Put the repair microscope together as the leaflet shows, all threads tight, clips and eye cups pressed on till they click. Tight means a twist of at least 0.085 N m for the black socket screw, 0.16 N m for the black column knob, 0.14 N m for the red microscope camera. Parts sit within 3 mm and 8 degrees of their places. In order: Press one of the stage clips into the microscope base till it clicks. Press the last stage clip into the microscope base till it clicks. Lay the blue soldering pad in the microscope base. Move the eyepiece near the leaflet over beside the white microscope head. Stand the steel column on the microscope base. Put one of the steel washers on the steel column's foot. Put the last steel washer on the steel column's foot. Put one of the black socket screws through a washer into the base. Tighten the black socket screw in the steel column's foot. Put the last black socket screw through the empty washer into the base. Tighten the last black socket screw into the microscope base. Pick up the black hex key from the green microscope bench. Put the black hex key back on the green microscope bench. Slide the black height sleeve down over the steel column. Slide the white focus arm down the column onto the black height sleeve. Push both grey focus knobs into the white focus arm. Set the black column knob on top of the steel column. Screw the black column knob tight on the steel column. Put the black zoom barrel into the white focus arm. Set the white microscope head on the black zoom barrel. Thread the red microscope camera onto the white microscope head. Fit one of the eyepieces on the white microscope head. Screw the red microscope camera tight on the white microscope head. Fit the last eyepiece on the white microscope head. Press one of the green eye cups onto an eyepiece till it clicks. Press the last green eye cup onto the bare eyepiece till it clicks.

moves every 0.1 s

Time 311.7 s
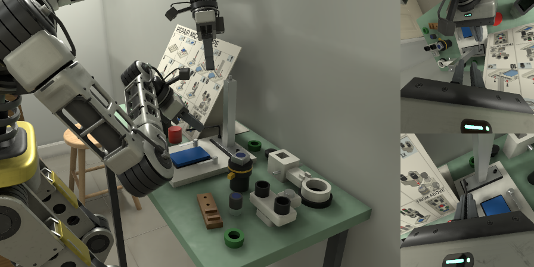C526 R499606469568571520528500404004e474588390 L505568474510591460503540592016e441516538

hold
hold
R499500500500502500500
R499500501500504500500
R499500503500507501500e499500512
R499500504500509501500
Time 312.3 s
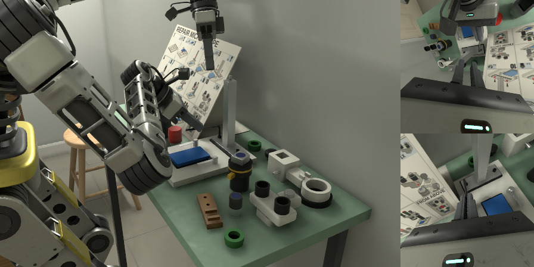C526 R499606469569571516522501402004e473588393 L505568474510591460503540592016e441516538

R499500504500509500500
R499500504500508500500
R499500503500507500500
R499500502500505500500
hold
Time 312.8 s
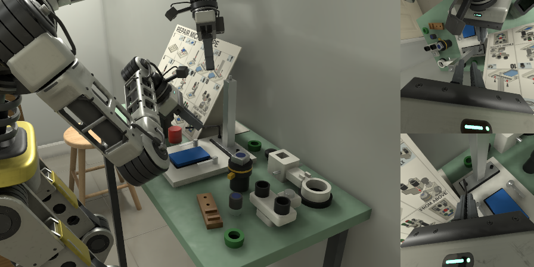C526 R498606471570571506508500400004e471589400 L505568474510591460503540592016e441516538

R500500501500501501500
hold
hold
R499500501500502500500
R499500502500504500500
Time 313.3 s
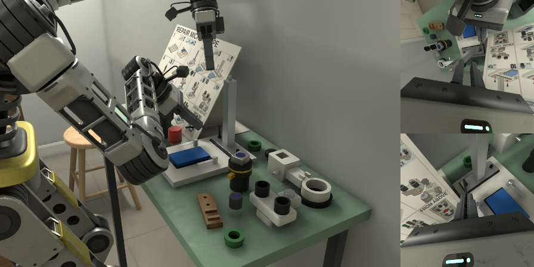C526 R498606471570571505506501400004e471589401 L505568474510591460503540592016e441516538

R499500502500504500500
R499500502500504500500
hold
hold
hold
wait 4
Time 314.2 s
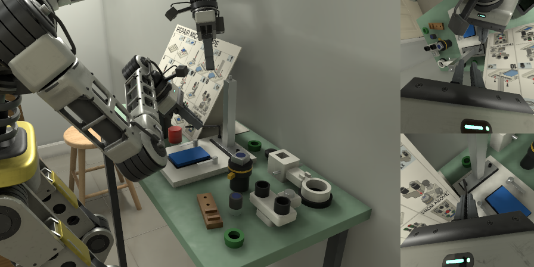C526 R498606472571571501501501400004e470589403 L505568474510591460503540592016e441516538

hold
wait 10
R500500501500502501500
R500500502500504501500
R500500502500505500500
R500500502500505500500
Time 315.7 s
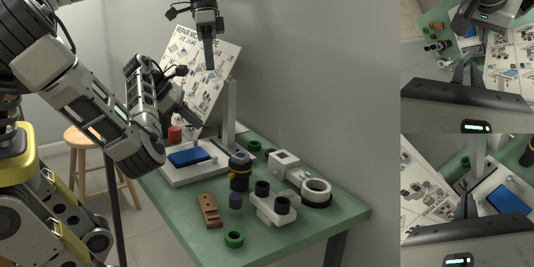C526 R498606473570571497496501400004e469589406 L505568474510591460503540592016e441516538

hold
hold
hold
R500500499500496500500
R499500497500492500500
